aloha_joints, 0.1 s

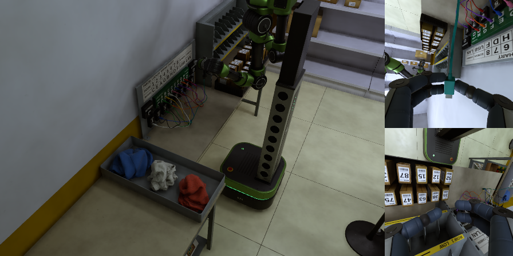R joints 39 -17 143 -1 -108 -138, 299 -322 367, 11 46 -88, -24 87 43, 22, tips 0 -20 130, 12 18 131, -12 19 130. L joints 58 -14 140 71 -97 -161, 348 262 495, 31 -85 -43, 94 35 0, 11, tips 0 16 128, 12 -13 130, -12 -12 131. Torso joints 811. Base. Camera -399 1796 1490, 36 -65 -67, -87 -48 1
[1.004, -0.247, 2.449, 1.240, -1.690, -2.815, 0.09, 0.000, 0.016, 0.128, 0.012, -0.013, 0.130, -0.012, -0.012, 0.131, 0.678, -0.291, 2.492, -0.014, -1.881, -2.402, 0.17, 0.000, -0.020, 0.130, 0.012, 0.018, 0.131, -0.012, 0.019, 0.130, 0.811, 0.000, 0.000, 0.000]

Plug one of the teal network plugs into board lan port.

[1.004, -0.247, 2.449, 1.240, -1.691, -2.816, 0.00, 0.000, 0.007, 0.124, 0.012, -0.005, 0.126, -0.012, -0.003, 0.126, 0.678, -0.291, 2.492, -0.013, -1.881, -2.402, 0.17, 0.000, -0.020, 0.130, 0.012, 0.019, 0.131, -0.012, 0.019, 0.131, 0.811, 0.000, 0.000, 0.000]
